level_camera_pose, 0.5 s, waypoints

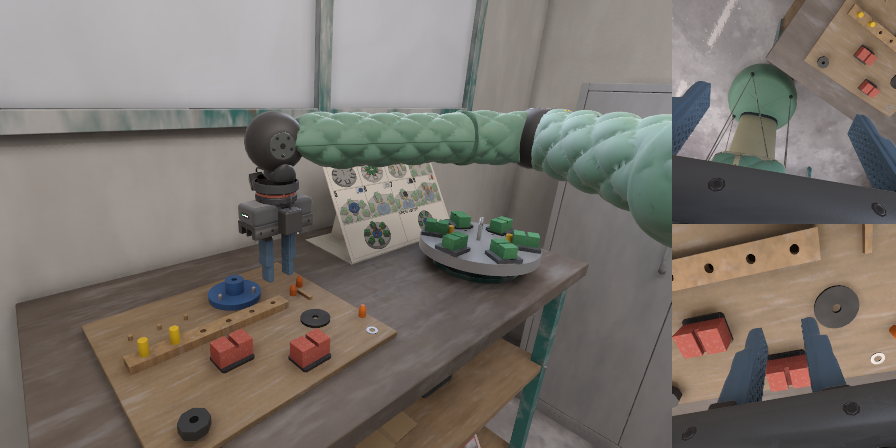R -85 285 568, 1 100 0, 71 -1 71, 29. L -283 -130 251, 0 100 0, 46 0 89, 110. Camera 401, 1 33 94, 100 -4 0
R479571392501600500571499571029 L429467313500600500546500589110

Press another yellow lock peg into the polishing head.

R445578374500600500577500564029
